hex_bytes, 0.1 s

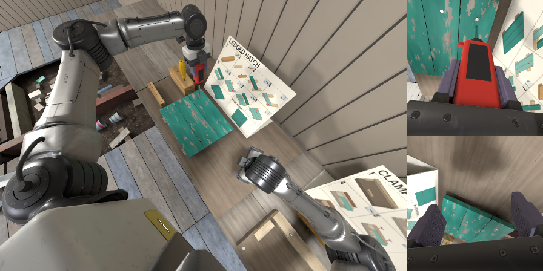R 164 517 97, 6 94 32, -44 32 -84, 94. L -22 441 490, 6 99 -10, 84 0 54, 42. Base. Head 41 68. Camera 708, 0 93 38, 100 0 0

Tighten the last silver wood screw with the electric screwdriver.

80080080080080080000080C8007FC800800800ACC800800800800800
